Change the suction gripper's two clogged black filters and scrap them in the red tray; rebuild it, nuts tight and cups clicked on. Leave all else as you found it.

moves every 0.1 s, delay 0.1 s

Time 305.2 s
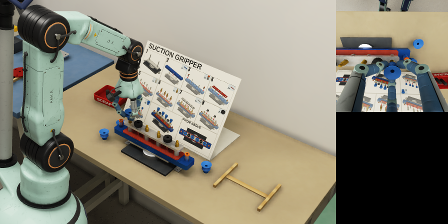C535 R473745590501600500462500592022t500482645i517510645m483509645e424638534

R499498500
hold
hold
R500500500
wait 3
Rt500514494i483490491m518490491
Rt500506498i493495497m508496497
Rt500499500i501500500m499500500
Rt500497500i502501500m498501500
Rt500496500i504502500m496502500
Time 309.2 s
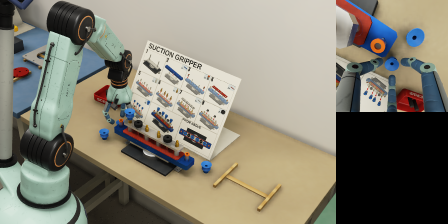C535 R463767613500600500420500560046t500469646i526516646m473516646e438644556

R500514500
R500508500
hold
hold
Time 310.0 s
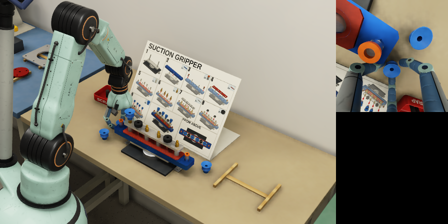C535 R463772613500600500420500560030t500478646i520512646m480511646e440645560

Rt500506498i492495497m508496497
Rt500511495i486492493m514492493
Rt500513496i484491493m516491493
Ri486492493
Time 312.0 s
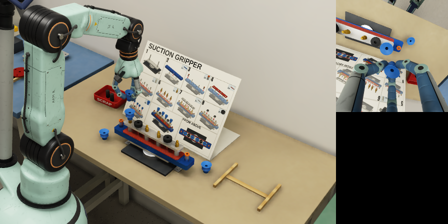C535 R474730598500600501436499577020t500481645i516508645m485509644e425638534

R530511462499517499500
R527516465499515499500
R520516474499512500500
R514514483499508499500
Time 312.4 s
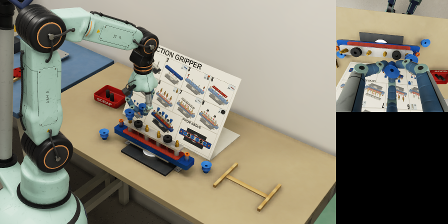C535 R486735582499600501457499590020t500481645i516508645m485509645e422637534

R507509491499504499500
hold
hold
hold
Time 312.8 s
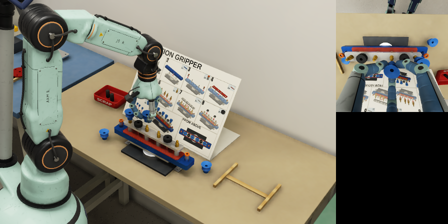C535 R488738579500600500461500592021t500481646i516508645m484509645e424638535

R500501500
R499503499
R499504498i486492493m512492494
R500505499
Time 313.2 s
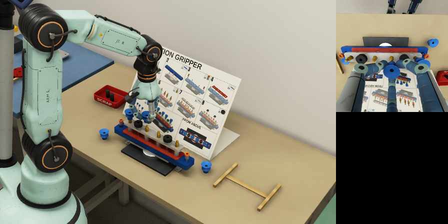C535 R488739579500600500461500592022t500480646i517509645m484509645e424638535

R500506500
R500506500
R500506500
R500506500
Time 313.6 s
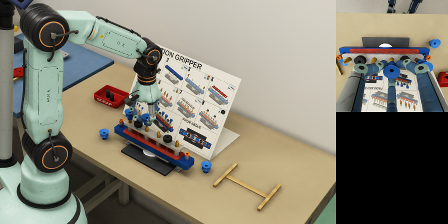C535 R488741578500600500461500592022t500481646i517509645m483509645e424638536

R500506500
R500505500
R500504500
R500503500
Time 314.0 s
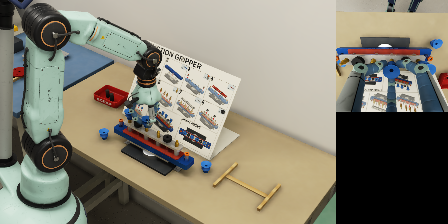C535 R488744578500600500461500592023t500480646i517510645m483509645e425638537

hold
hold
R500503500
R500505500t500515493i483489490m517490491
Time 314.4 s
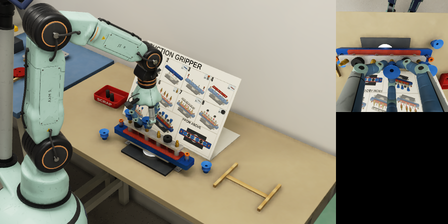C535 R488744578500600500461500592022t500481646i517510645m483509645e426638537

R500506500t500515492i482489489m518490490
R500508500
R500508500
hold
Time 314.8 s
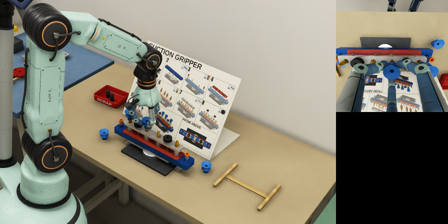C535 R488745579501600500461500592022t500481645i516510645m483509645e426638537

R499504500
R499501500
R500500500
R500498500
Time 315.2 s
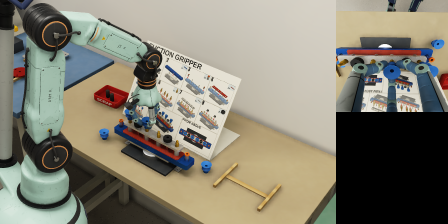C535 R488745579500600500461500592022t500481645i517510645m483509645e426638537

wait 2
Rt500512495i486491492m514492493
Rt500504498i495497498m505497498
Rt500499500i501501500m499500500
Rt500497500i503502500m497502500
Rt500495500i504502500m496502500
Rt500492500i507504500m493504500
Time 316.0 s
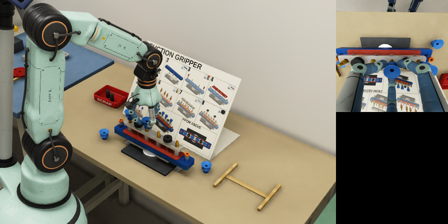C535 R488744579500600500461500592029t500477645i519511645m480511645e426638537

Rt500494501i506503501m494504501
Rt500496501
Ri502501501
hold
Rt500499500i501501500
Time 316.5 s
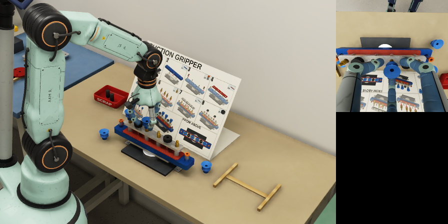C535 R488744579500600500461500592043t500470646i526515647m475514646e426638537

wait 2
R499489500t500499500i501501500m498501500
R497477501
R490471504
R481472508
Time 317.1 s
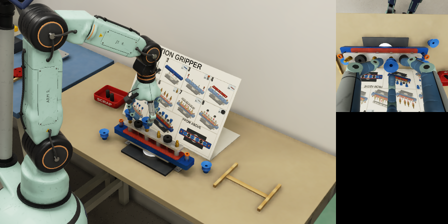C535 R487738579500600500461500592045t500469646i526515646m473515646e423638535

R471479514
R462489519
R458502520
R457513521
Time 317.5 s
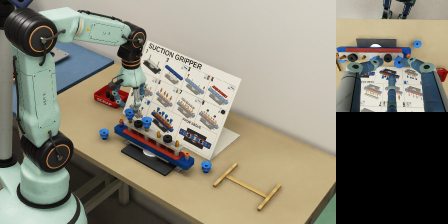C535 R473730586501600500461501592046t500469646i527516647m473515646e418637528

R460523520
R463531519
R468537516
R473542513
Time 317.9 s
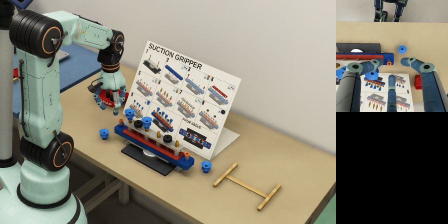C535 R457741594501600499461501592046t500469646i527516647m473515646e422637525

R480546509
R486546507
R492538504
R497527501
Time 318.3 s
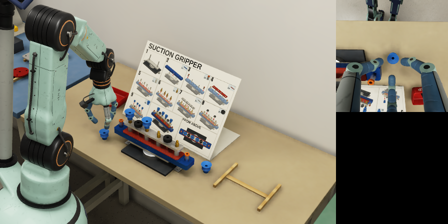C535 R449761598500600500461500592046t500469646i527516647m473515646e429639539

R499514499
hold
hold
hold
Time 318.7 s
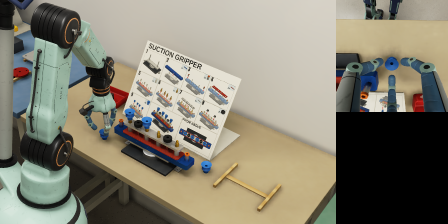C535 R448765598500600500461500592046t500469646i527516647m473515646e430639542

R501502501
R502504502
R501508502
R501512501
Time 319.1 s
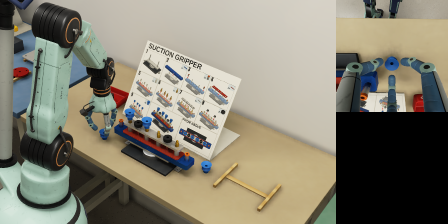C535 R449766599500600500461500592046t500469646i527516647m473515646e431639543

R500515500
R500514500
R500509500
R500503500500500499500
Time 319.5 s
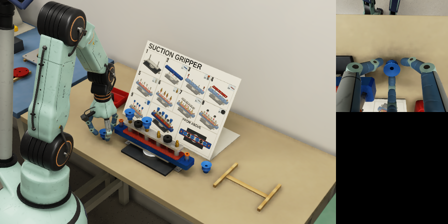C535 R449772599499600500461500592046t500469646i527516647m473515646e433640548

hold
Rt500505500i495497500m505498500
Rt500511500i490494500m510495500
Rt500511500m510495500
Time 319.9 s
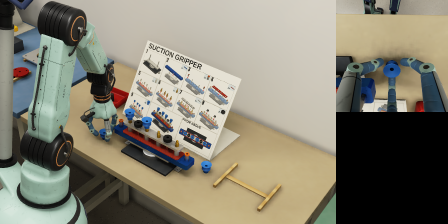C535 R449772599500600500461500592041t500472646i525515647m475515646e433641548

Rt500502499i496498499m503498499
Rt500506497i491495496m509495496
Rt500511496i486492493m513492494
Rt500509497i489493495m511494495
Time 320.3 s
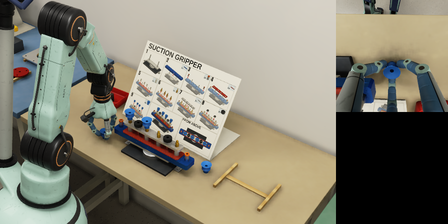C535 R449772599500600500461500592024t500480645i517510646m482510645e433641548

Rm510494496
Rt500508497i490494495
Ri489494495m510494495
hold
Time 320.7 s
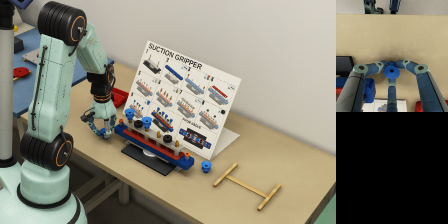C535 R449772599500600500461500592022t500481646i516509645m483510645e433641548

R500498500t500509497m511493495
R500488500t500509496i489494495
R500476499
R501462498i488493494m512493494
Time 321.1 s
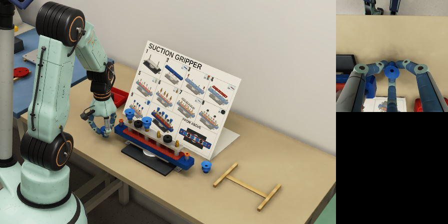C535 R449769599500600500461500592021t500481646i516509645m484510645e432640546

R502453498500499501500t500510495m513493493
R506448497500498501500i487492493m514492493
R512449494499498500500t500510495
R519453490499497500500
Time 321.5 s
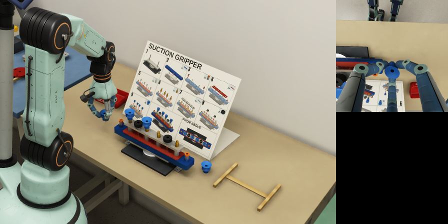C535 R451748598500600501459499591020t500482645i515509645m484510645e426638531

R526457486500495500500m513492493
R533465482500493500500
R539472479499492500500
R544482476499492500500
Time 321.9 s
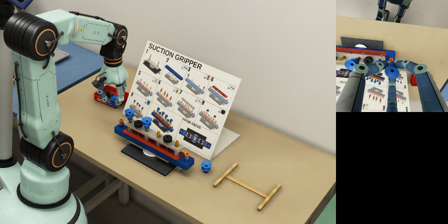C535 R463731591500600501452499588020t500482645i515509645m484510645e419637523

R546492475499491500500
R548501475499491499500
R548508475500491499500
R545515475500491499500
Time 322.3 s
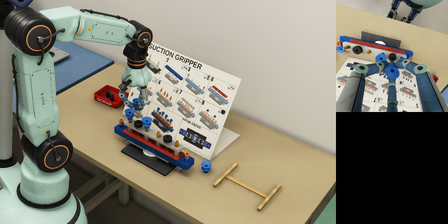C535 R483728580499600501441499581020t500482645i515509645m484510645e417637529

R540519478499492499500
R530521484499494499500
R519519490i487494493
R508512495
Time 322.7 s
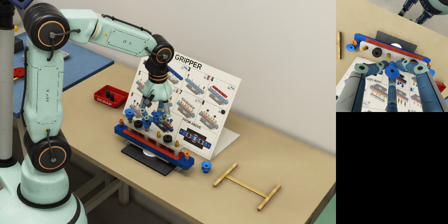C535 R497736572499600501433499574020t500482645i515509645m484510645e425638537

R502504498500499499500
hold
hold
hold
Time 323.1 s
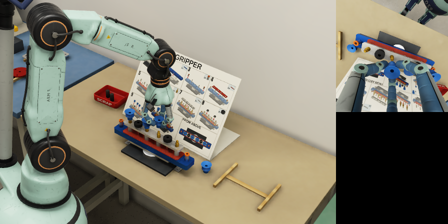C535 R498738571500600501432500573022t500481645i516510645m484510645e427638538

R500502500
R501504499
R501506499
R500506500
R500505500
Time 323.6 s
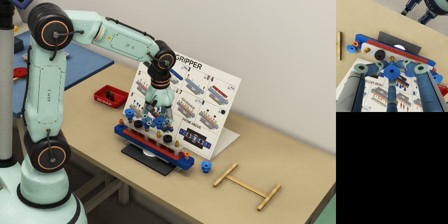C535 R499739570500600500432500573022t500481645i516510645m483510645e428638539

R500505500
R500506500
R500506500
R500506500
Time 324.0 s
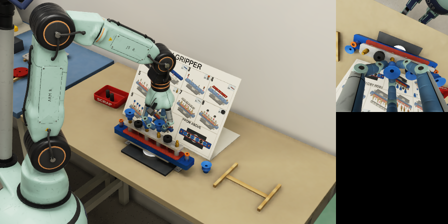C535 R499742570500600500432500573022t500481645i516510645m483510645e429638539

R500506500
R500506500
hold
R501501500
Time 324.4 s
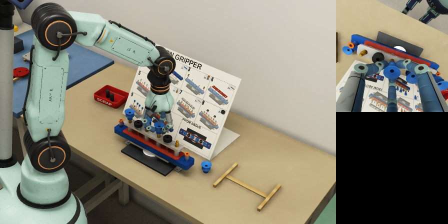C535 R498744570500600500432500573022t500481645i516510646m483510645e430639540

hold
hold
R501503500t500513494i482491491m516489491
R501506500t500515493i481489489m518488489
R501507500i480489489
